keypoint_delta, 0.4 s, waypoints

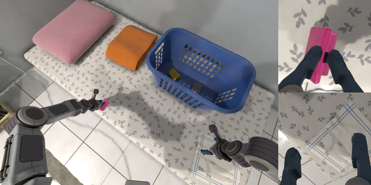R 329 621 -23, 1 100 8, 81 -6 59, 72. L -255 813 242, 27 89 38, 82 0 -58, 8. Base. Head 4 69. Camera 1047, 0 93 36, 100 0 0

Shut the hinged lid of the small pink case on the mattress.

R500500500 L516521489503500498495500503 B500500500
